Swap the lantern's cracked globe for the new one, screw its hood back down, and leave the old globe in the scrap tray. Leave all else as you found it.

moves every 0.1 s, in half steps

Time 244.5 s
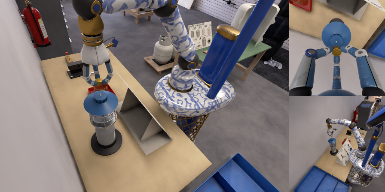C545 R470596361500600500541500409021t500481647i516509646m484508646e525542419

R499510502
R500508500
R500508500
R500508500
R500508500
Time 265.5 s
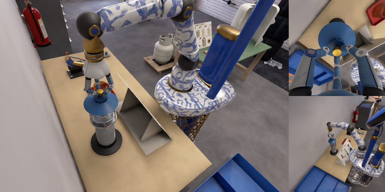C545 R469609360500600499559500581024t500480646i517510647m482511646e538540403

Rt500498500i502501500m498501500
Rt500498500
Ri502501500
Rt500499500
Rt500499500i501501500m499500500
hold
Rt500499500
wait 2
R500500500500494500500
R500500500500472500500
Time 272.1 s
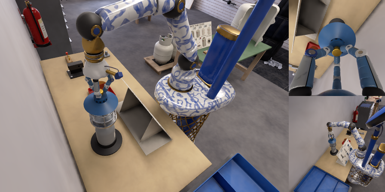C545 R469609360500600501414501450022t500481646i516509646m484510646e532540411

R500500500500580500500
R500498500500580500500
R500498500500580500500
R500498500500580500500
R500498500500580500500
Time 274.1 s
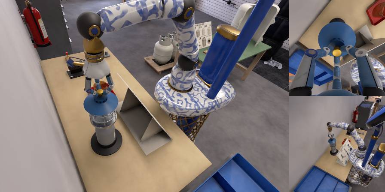C545 R469609360500600499560501580022t500481646i516510646m483509646e539540402

R500500500500500500500t500505498i493496497m508495497
Rt500503499i496498499m504498499
Rt500499500i500501500m499500500
Ri501501500m499500500
Rt500498500i501501500m498501500
Rt500498500i502501500m498501500
Rt500498500
Rt500498500
Ri501501500
Rt500499500i501500500
Rm499500500
Ri501500500
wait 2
R500498500500494500500
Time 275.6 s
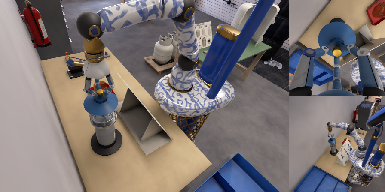C545 R469610360500600499560501580030t500477647i520512647m480511647e539540402

R500498500500472500500
R500500500500450500500
R500500500500440500500
R500500500500438500500
R501500502500438500500
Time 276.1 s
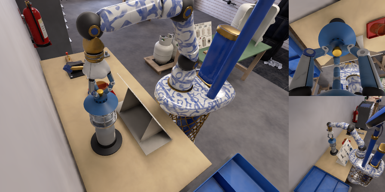C545 R469609360501600499526501596030t500477647i520512647m480511647e538540404

R502500501500438500500
R500498500500438500500
R498500499498438499500
R500500500498438499500
R499500502500438500500
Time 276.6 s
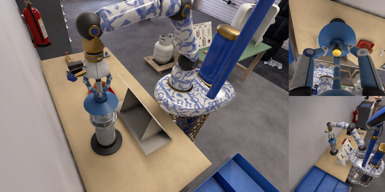C545 R469610360501600499463501593030t500477647i520512647m480511647e536540406

R500498500500438500500
R500500500500440500500
R500500500500440500500
R502500501500438500500
R500500500500438500500
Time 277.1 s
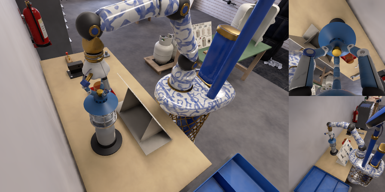C545 R469609360501600500422501562030t500477647i520512647m480511647e535540407

R500500500500438500500
R499500502500438500500
R500500500500438500500
R500498500498440499500
R500498500500440500500
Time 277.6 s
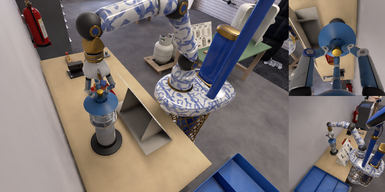C545 R469609360501600500400501503030t500477647i520512647m480511647e534540409

R500500500500438500500
R500500500500438500500
R500500500500438500500
R500500500500438500500
R500500500500438500500
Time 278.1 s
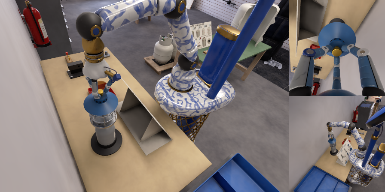C545 R469609360501600501415501448030t500477647i520512647m480511647e532540411

R499500502500440500500
R499500502500446500500
R501500498500466500500
hold
hold
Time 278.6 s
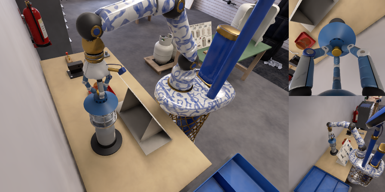C545 R469610360500600501441501420030t500477647i520512647m480511647e532540412

hold
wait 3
Rt500504500i497498500m503499500
Rt500505500i495497500m505498500
Rt500505500
Rt500500499i495497500m505497500
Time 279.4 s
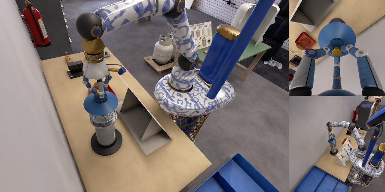C545 R469609361500600501440501420024t500480647i517510647m483510647e532540412

Rt500502499i497499499m502499499
Rt500506498i493496497m506496497
Rt500509497i491495495m509495495
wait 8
R500498500500508500500
R499498502500536500500
R499500502500564500500
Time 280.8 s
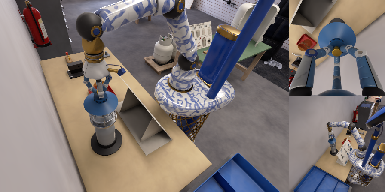C545 R469610361500600501431501427022t500481647i516509647m484510647e532540411

R500500500500578500500
R500498500500580500500
R500498500500580500500
R500498500500580500500
R500498500500580500500
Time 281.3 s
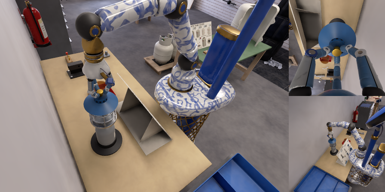C545 R469610360501600501401501485022t500481647i517509647m484510646e534540409

R500500500500580500500
R500500500500578500500
R500498500500580500500
R500498500500580500500i490496496m507494496
R502500501500580500500
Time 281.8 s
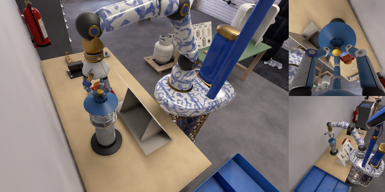C545 R469610360502600500422502562022t500481647i516509647m484510647e535540407

R502498501500580500500
R500498500500580500500
R499500502502578501500
R502500501502578501500
R502498501500580500500
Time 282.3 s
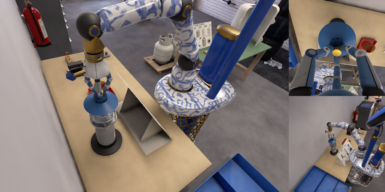C545 R469610360501600499485501599022t500481647i516509647m484510646e537540404

R502498501500580500500
R500500500500580500500
R500500500500580500500
R500498500500572500500
R500498500500544500500
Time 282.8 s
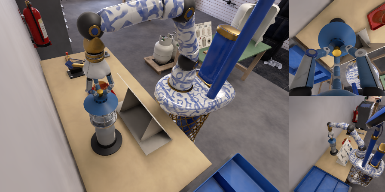C545 R469610360500600498555501584022t500481647i516509647m484510647e539540402

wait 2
R500500500500500500500t500506497
Rt500503499i496498498m504497498
Rt500499500i501500500m499500500
hold
Rt500498500i501501500m499501500
Rt500498500i502501500m498501500
Rt500497500i503502500m497502500
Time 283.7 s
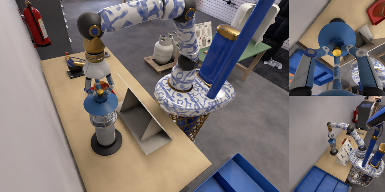C545 R469610360500600498560501580027t500478647i518511647m482511647e540540402

hold
Rm499501500
hold
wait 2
R500498500500494500500
R500498500500472500500
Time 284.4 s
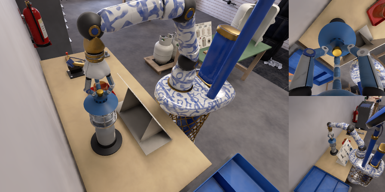C545 R469610360500600498557501582031t500476647i520512647m480512647e539540402

R500500500500450500500
R499500502500440500500
R500500500500438500500
R500498500500438500500
R500500500500438500500
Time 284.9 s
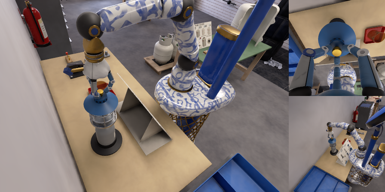C545 R469610360501600499504501600031t500476647i520512647m480512647e538540403

R500500500498438499500
R500500500498438499500
R499498502500438500500
R502498501500438500500
R502500501500438500500
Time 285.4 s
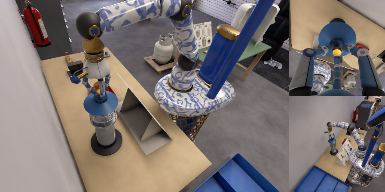C545 R469610360502600499448502585031t500476647i520512647m480512647e537540405

R500500500500440500500
R500500500500440500500
R500500500500438500500
R500500500500438500500
R500500500500438500500
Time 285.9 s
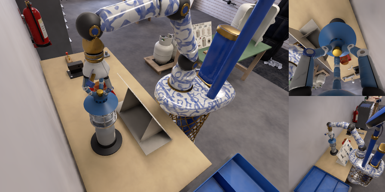C545 R469610360502600500410501543031t500476647i520512647m480512647e535540407

R500500500498438499500
R500500500498438499500
R500498500500438500500
R500498500500440500500
R500500500500440500500
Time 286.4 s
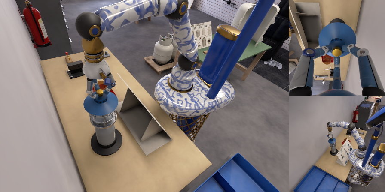C545 R470609360502600500401502487031t500476647i520512647m480512647e534540408

R500500500500438500500
R498500499500438500500
R500500500500438500500
R500500500500438500500
R499500502500440500500
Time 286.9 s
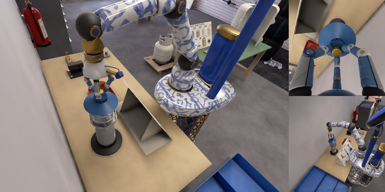C545 R469610360501600501425501434031t500476647i520512647m480512647e532540410

R500500500500444500500
R500500500500466500500
hold
hold
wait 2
R502500501
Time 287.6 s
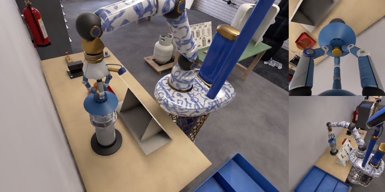C545 R469610361501600501440501420031t500476647i520512647m480512647e532540411

hold
hold
Rt500501500i498499500m501499500
Rt500506500i494497500m504497500
Rm504497500
Rt500506500i494496499m505497500
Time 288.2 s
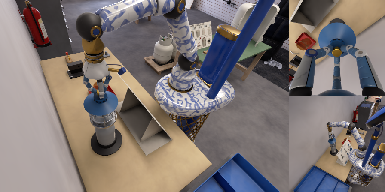C545 R470610361501600501440501420023t500481648i516510648m483510648e532540411

Rt500502499i497498498m502499499
Rt500505498i493496497m506496497
Rt500507496i490494495m509494495
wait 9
R500498500500508500500
R500498500500536500500
R500498500500564500500
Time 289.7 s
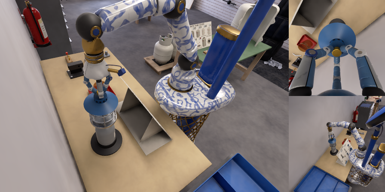C545 R470610360501600501431501428022t500481646i516509647m483510647e532540410

R500498500500578500500
R500498500500580500500
R500498500500580500500
R500498500500580500500
R500498500500580500500
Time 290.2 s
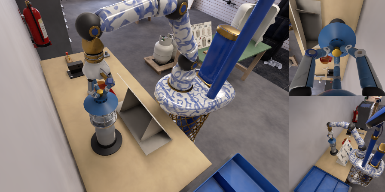C545 R469610360502600500400502493022t500481646i516509647m483510647e534540408

R500498500500580500500
R500498500500578500500
R500498500500578500500
R500498500500580500500
R500498500500580500500
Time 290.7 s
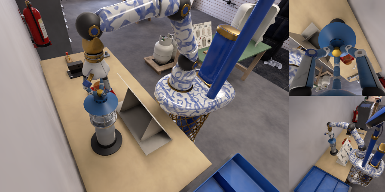C545 R469610360502600499422502563022t500481646i516509647m483510647e536540406

R500498500501580498500
R499498502501580498500
R500498500502580501500
R500498500502580501500
R500500500500580500500
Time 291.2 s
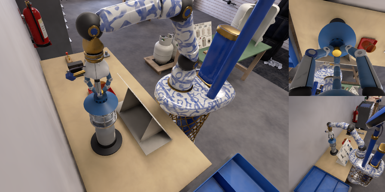C545 R469610360502600499486501599022t500481646i516509647m483510647e537540404

R500498500500578500500
R500498500500578500500
R500500500500580500500i490496495m508494496
R499498502500572500500
R500498500500544500500
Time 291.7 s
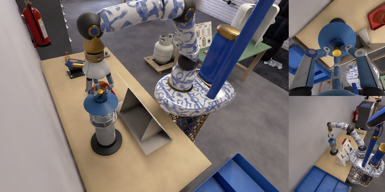C545 R469610360500600498555502584021t500481646i516509647m483510647e540540401

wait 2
R500500500500500500500i491496496m507494496
Rt500503499i496498498m504497498
Rt500499500i501500500m500500501
Rm499501500
Rt500498500i501501500m499501500
Rt500498500i502501500m498501500
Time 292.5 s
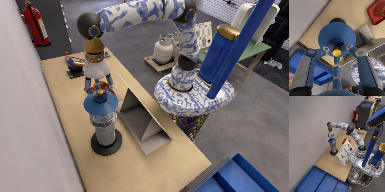C545 R469610360500600498560502580025t500480647i517510647m482511647e540540401

Rt500497500i502502500m497501500
Rt500498500
Ri502501500m499500500
hold
hold
Rt500499500
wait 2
R500498500500494500500
R500498500500472500500
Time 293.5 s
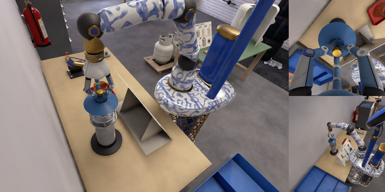C545 R469610360500600498559502581031t500476647i520512647m479512647e540540401

R500500500500450500500
R500500500500440500500
R502500501500438500500
R502500501500438500500
R499498502498438499500
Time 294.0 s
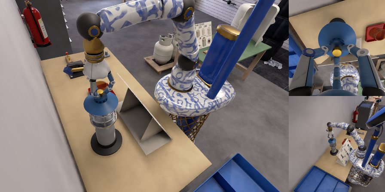C545 R469610360501600499510501599031t500476647i520512647m479512647e538540403

R500498500498438499500
R500500500500438500500
R500500500500438500500
R500500500500438500500
R499500502500440500500
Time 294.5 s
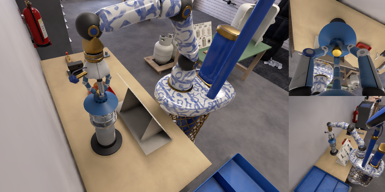C545 R469610360502600499453502588031t500476647i520512647m479512647e537540405

R500500500500440500500
R500500500500438500500
R500500500500438500500
R500498500500438500500
R500498500498438499500
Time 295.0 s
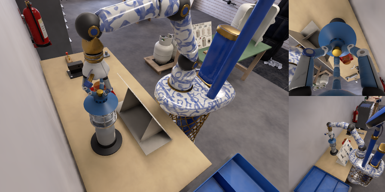C545 R469610360502600500412502548031t500476647i520512647m479512647e535540406

R500500500498438499500
R500500500500440500500
R502500501500440500500
R500500500500438500500
R500500500500438500500
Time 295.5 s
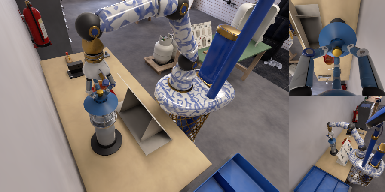C545 R470610360502600501400502492031t500476647i520512647m479512647e534540408

R500500500500438500500
R499500502500438500500
R500498500500438500500
R500500500500440500500
R500500500500440500500
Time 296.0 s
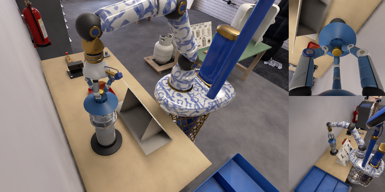C545 R469610361501600502421502439031t500476647i520512647m479512647e533540409

R500500500500444500500
R500500500500466500500
hold
hold
hold
hold
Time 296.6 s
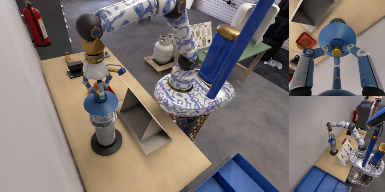C545 R469610361500600502440502420031t500476647i520512647m479512647e532540410

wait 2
Rt500503500i496497499m504498499
Rt500505500i495497499m506497499
Rt500505500i495497500
Rt500505500i498499500m504498500
Rt500502499i497499499m502499499
Rt500505498i493496497m506496497
Rt500506496i491495495m509495495
Rt500506497
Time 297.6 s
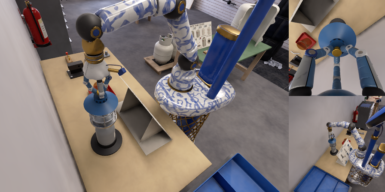C545 R469610361500600502439502420022t500481646i516509646m484509646e532540410

hold
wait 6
R500498500500506500500
R500498500500534500500
R500498500500560500500
R502498501500572500500
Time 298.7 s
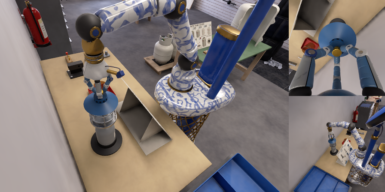C545 R469610360501600502423502437022t500481646i517509646m484509646e533540409

R502498501500574500500
R500498500500574500500
R500498500500574500500
R500498500500574500500
R500498500500576500500
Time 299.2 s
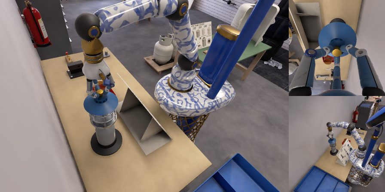C545 R469610360502600501400502501022t500481646i517509646m484510646e534540407

R500498500500574500500
R502498501500574500500
R502498501500574500500
R500498500500574500500i491497496m507494496
R500498500500574500500
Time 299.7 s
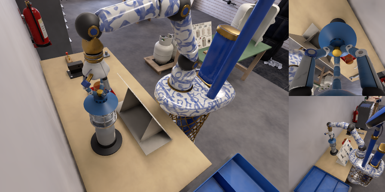C545 R469610360503600499424502565022t500481646i517509646m484510646e536540405

R500498500500574500500
R502498501500568500500
R502498501500540500500
R500498500500514500500
hold
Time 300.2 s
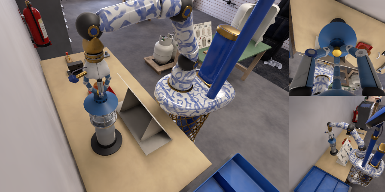C545 R469610360502600498461502592022t500481646i516509646m484509646e537540404

hold
Rt500504499i494497498m505496498
Rt500501499i498499499m502499499
Rt500499500i501500500m499500500
Rt500499500i501501500m499501500
Rt500498500i502501500m498501500
Rt500498500
hold
Ri501501500m499501500
Rt500499500i501501500m499501500
Ri501501500m499501500
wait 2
